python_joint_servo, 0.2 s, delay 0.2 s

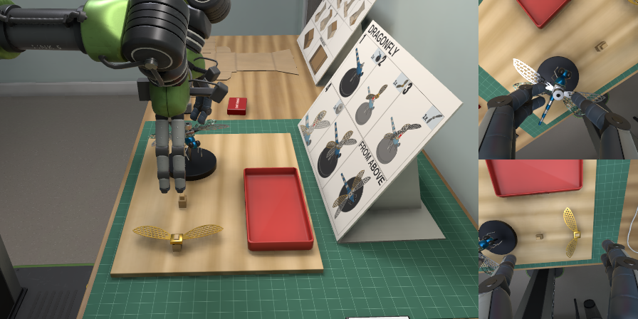R joints 10 5 86 40 -97 83, 492 -226 158, 0 0 -100, -1 -100 0, 126, tips 0 -75 146, 12 74 147, -12 74 147. L joints -24 22 57 38 -95 66, 496 -36 124, 0 -2 -100, -72 -70 1, 39, tips 0 29 145, 12 -27 146, -12 -27 146. Torso joints 841. Base. Camera 569 -835 544, 3 84 -54, 100 -4 0
right.servo_j([0.183, 0.092, 1.504, 0.693, -1.701, 1.451])
right.gripper.move(0.126)
right.move_thumb(0.000, -0.075, 0.146)
right.move_index(0.012, 0.074, 0.147)
right.move_middle(-0.012, 0.074, 0.147)
left.servo_j([-0.413, 0.391, 0.989, 0.656, -1.659, 1.145])
left.gripper.move(0.039)
left.move_thumb(0.000, 0.029, 0.145)
left.move_index(0.012, -0.027, 0.146)
left.move_middle(-0.012, -0.027, 0.146)
torso.move(0.841)
base.move(0.000, 0.000, 0.000)

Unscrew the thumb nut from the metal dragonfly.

right.servo_j([0.184, 0.092, 1.506, 0.694, -1.702, 1.451])
left.servo_j([-0.486, 0.561, 0.712, 0.312, -1.902, 0.451])
left.move_thumb(0.000, 0.028, 0.145)
left.move_index(0.012, -0.027, 0.147)
